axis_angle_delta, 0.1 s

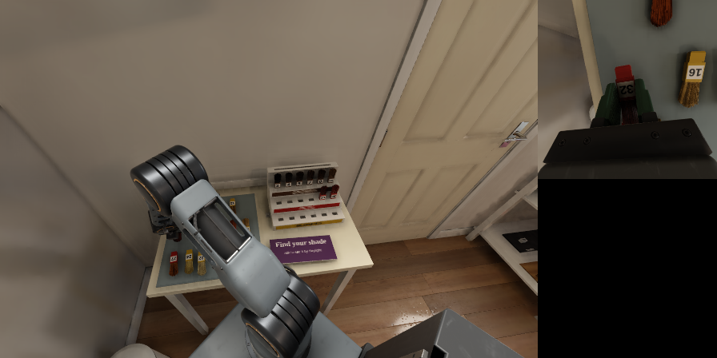R 566 -7 66, 38 -20 -90, -59 -80 -7, 23. Base. Head -48 44. Camera -5 107 783, 48 -53 -70, -74 -67 0

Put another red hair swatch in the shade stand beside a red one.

position: -2.7 -5.1 2.1; rotation: 0.53 -0.17 -0.83 17.3; gripper: 1.4
base: 0.0 0.0 0.0
